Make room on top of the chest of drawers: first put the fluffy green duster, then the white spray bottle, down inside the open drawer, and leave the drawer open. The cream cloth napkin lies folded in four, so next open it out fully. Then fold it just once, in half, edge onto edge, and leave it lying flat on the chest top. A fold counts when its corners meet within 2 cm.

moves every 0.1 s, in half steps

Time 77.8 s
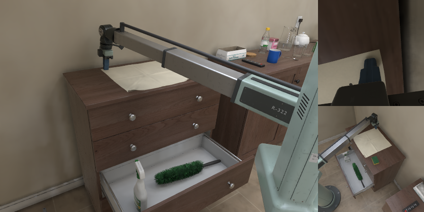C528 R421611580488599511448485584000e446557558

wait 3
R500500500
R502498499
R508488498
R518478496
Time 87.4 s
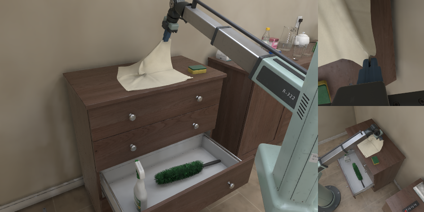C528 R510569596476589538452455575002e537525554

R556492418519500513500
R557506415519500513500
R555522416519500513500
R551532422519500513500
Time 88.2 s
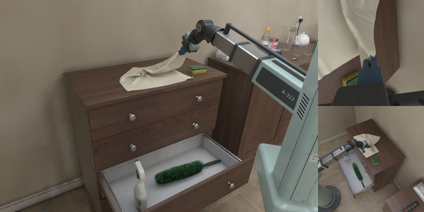C528 R532581563460568562464427558002e567548507

R529584455516500510500
R524590462513500509500
R520586473510500506500
R513574481508500503500
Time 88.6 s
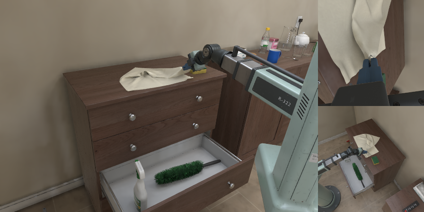C528 R537599555456559568469419550002e575569495

R507554488505500502500
R505538491
R503518496
hold
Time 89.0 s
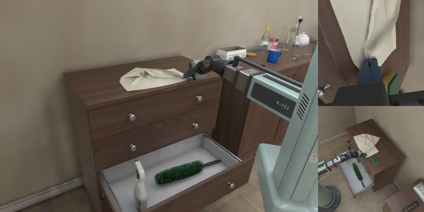C528 R538608553456556570470417548002e576577492

hold
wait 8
R500500500501500502518
R500498500
hold
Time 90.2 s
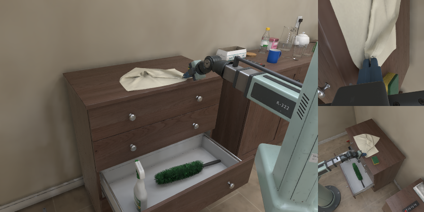C528 R538608553455556570470417548002e577577492

R502494499
R503492496
R503484492497502499500
R500478491496504500500
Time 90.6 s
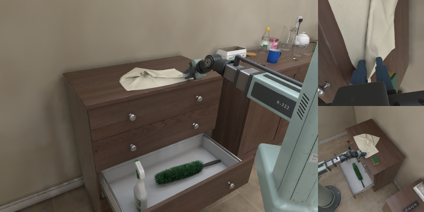C528 R539606552456557570470418548020e577575491

R490474498491508500500
R477476507486514498500
R454478520476520496500
R433484532469526495503
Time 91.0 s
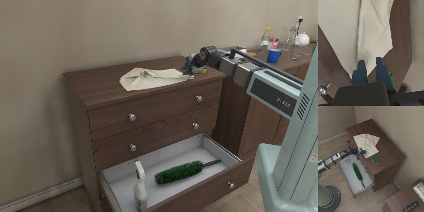C528 R534601554463564567474424559020e569567494

R415490550462534496500
R403498558456538497500
R393502563454540496500
R392500561453540494503
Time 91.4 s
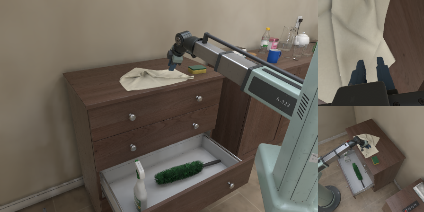C528 R515600565481583552492446584023e540556516

R393500558453538494500
R394500557454538496500
R394502557455538495500
R396506557458536496500
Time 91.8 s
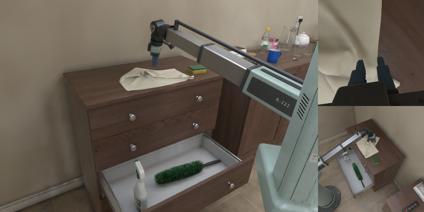C528 R492600578495597525516476596024e510548544

R406514550465530497500
R417520544471524499500
R436522533479516499500
R451526528487510500500
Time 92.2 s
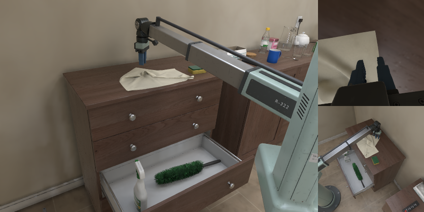C528 R474603587500600503534497594024e490550566

R468522516493506499500
R481516511
R491508504
hold
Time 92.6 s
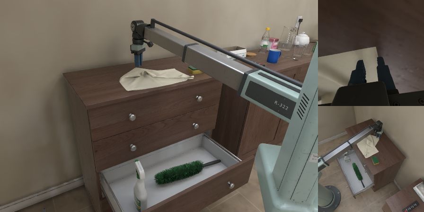C528 R470607590500600500536500593024e485553571

hold
hold
R500502500
R500506500
R497512499500498500500
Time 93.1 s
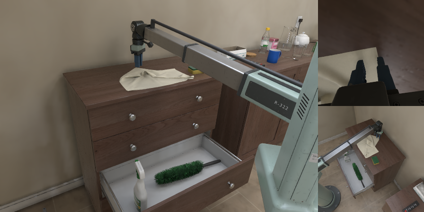C528 R470608590500600500536500593024e485553571

R497516499
R497518499500498500500
R498516501501498502500
R498512501
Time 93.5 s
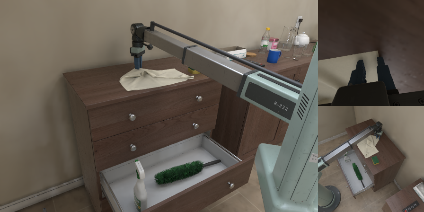C528 R469611590500600500535500594024e485556570

R500508500
R500508500
hold
R499506498499500498494
hold
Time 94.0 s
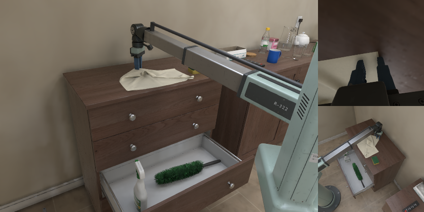C528 R469611590500600500534500594024e485557570

R498504496500500500490
R497504495
R497506495500500500490
R500506496500500500493
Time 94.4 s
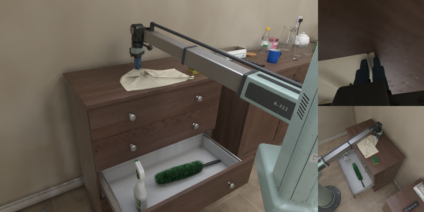C528 R469611589500600501534499594007e485557570

R501506497498500501495
R498504496
hold
hold
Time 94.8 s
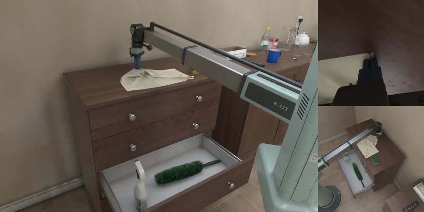C528 R468611588499600500534500594002e485557569

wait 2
R500492496504496500500
R504482489511490499500
R507462477519484502500
R507448468526480503500
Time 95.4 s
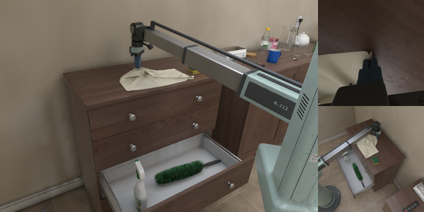C528 R469607586499600507528493596002e486553563

R509436449530476503500
R510436433533472504500
R513442421533472504500
R513452412533474504500
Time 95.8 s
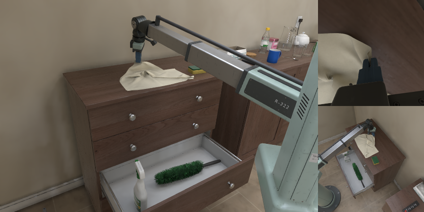C528 R471594573493595529510472595002e492544539

R512464405530474503500
R509474403528476502500
R504484398528478502500
R500494398529478504500
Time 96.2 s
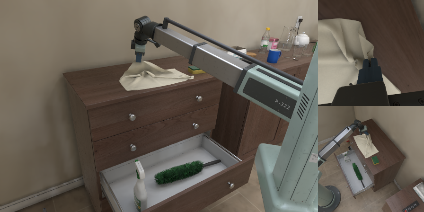C528 R473588553485587547495452588002e500544509

R497502397529476504500
R495512398529476504500
R490522401530476503500
R487532404530474503500
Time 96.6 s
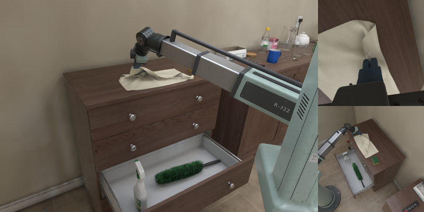C528 R471591531473575561482434573002e507553482

R486542411529474504500
R489554421529476504500
R490556438524480504500
R490554452519484502500
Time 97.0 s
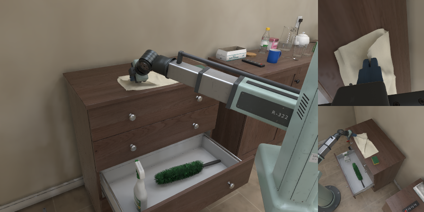C528 R469601514460560569473420554002e513569462

R492544469512488501500
R496532482507494501500
R499516494
hold
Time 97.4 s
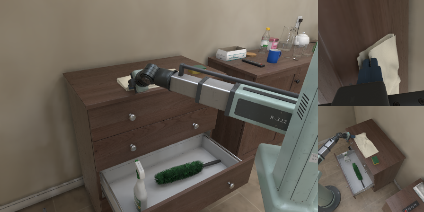C528 R467608510456555571471417547002e514577457

hold
hold
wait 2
R503500496
R504500494
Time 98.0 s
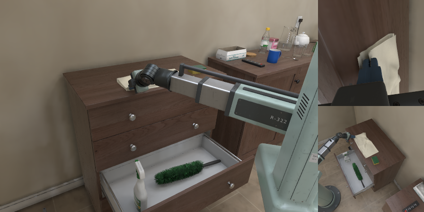C528 R468608509456556571471417547002e514577457

R505500491
R504500489500500500517
R504500489
hold
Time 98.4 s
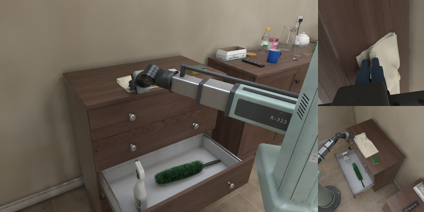C528 R469608507456556571471417547012e515577455

R501498497
R501498497
R504494494
R507488492
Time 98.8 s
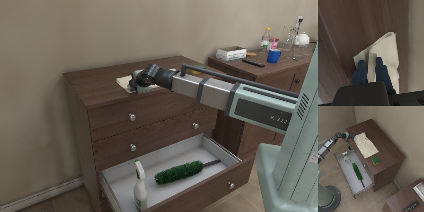C528 R469606507456556571471417547019e516576454

R516474488
R527466491
R550468507499500498500
R572478530496500497500
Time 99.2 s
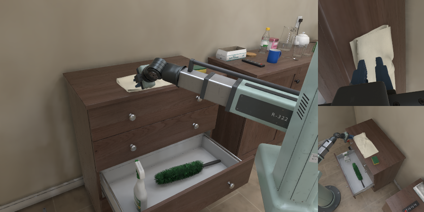C528 R477600507457557570470418548019e522571453

R588486553
R597496569497500499500
R603500577496500497500
R603500577496500497500
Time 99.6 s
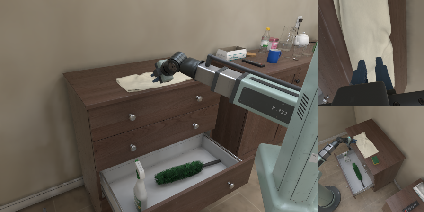C528 R498599521457559568469419550019e539569464

R603500575496500497500
R603500577496500497500
R603500577496500497500
R603500575496500497500
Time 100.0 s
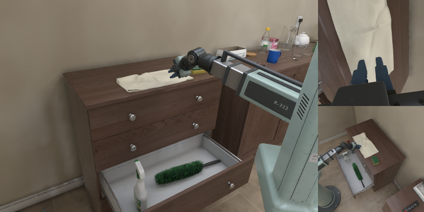C528 R520599537458562566467421552019e558568478

R603500575496500497500
R600500574496502497500
R589506566496502497500
R577516558
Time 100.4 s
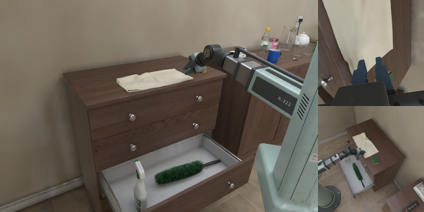C528 R540600551459564565466423554019e575567491

R553526541499500498500
R529532519
R515530504
R506524495
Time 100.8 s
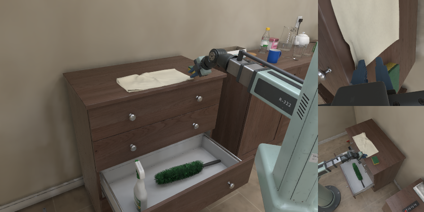C528 R546606555459564565466423554019e581571496

R502512495
R501500497
R502482499
R501464497
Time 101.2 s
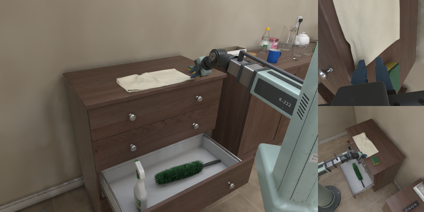C528 R547605554459564565466423554019e582572495

R505440493
R509420487
R514404478
R515400475
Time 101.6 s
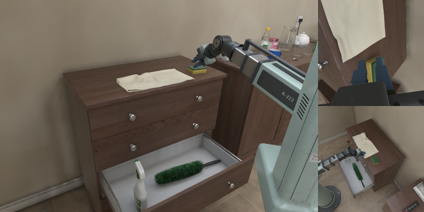C528 R549587551459565565465424554019e583558493

R516400474
R515410475
R513430481
R507456488
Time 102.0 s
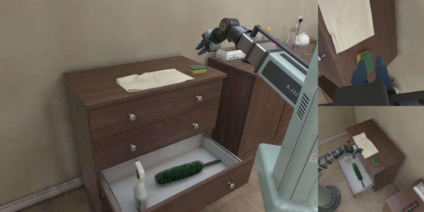C528 R552570546459565565465424554019e586543488

R504478494
R501492497500500500500
hold
hold
R488504503496500497500
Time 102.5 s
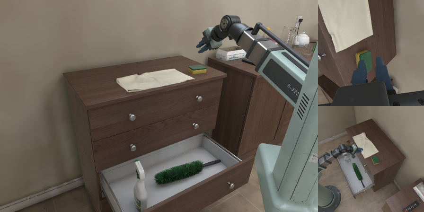C528 R552568545459565565465424555019e586540488

R475508503493500495500
R455516504488500493500
R438522505481500489500
R418528509477500484500
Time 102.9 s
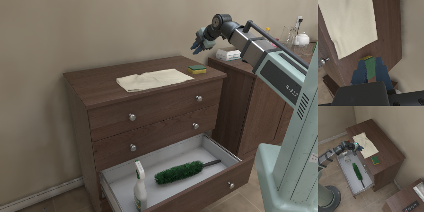C528 R543571546463572559461431561019e576539493

R400532508473500482500
R391536508469500482500
R384538509465500479500
R387536510467500478500
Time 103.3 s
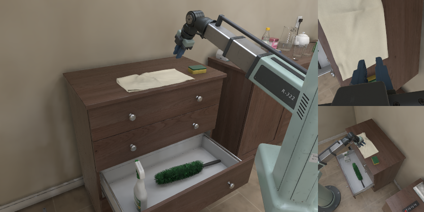C528 R521579548474588541453452574019e550536506

R386538508468500480500
R390540506469500482500
R400538504472500483500
R404542504474500484500
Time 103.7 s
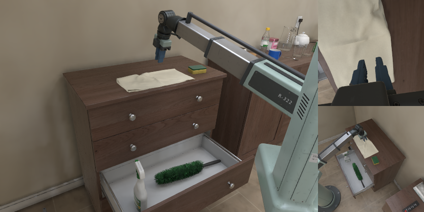C528 R498587550488597520448476582019e521538520

R411540500478500486500
R422540500481500489500
R430538498485500492500
R442534499488500493500
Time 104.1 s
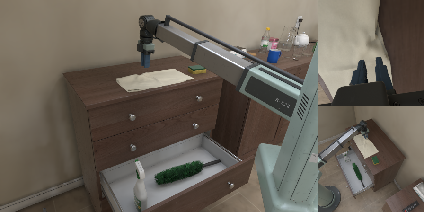C528 R481596550496600506447493584019e500543529

R451528499490500494500
R464518499491500495500
R478512500
R491506500497500499500
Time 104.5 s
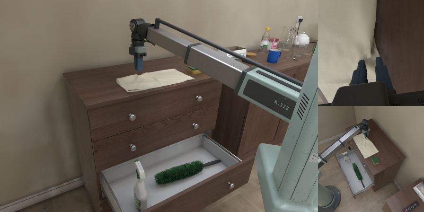C528 R473600550500600500447500585019e490547533

hold
hold
hold
R507504497500500500497
